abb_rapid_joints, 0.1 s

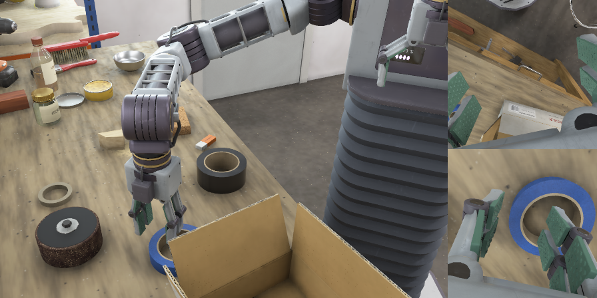R joints 52 57 -47 88 -110 99 -158, 606 -421 60, 0 0 -100, 0 100 0, 51. L joints 113 25 -84 117 -64 94 -86, 351 -26 300, 0 0 -100, 0 100 0, 112. Torso joints 381. Camera 1133 -98 645, -77 -29 -56, -36 93 1
T_ROB_R: MoveAbsJ [52.4,57.0,-47.0,87.8,-110.2,98.5,-158.4], vmax, fine, tool0;
T_ROB_R: g_MoveTo 51.5;
T_ROB_L: MoveAbsJ [113.1,24.7,-83.8,116.6,-64.2,94.3,-85.8], vmax, fine, tool0;
T_ROB_L: g_MoveTo 112.0;
Set_torso [381.4];

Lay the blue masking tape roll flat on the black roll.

T_ROB_R: MoveAbsJ [51.3,56.4,-47.9,86.6,-111.0,96.4,-158.9], vmax, fine, tool0;
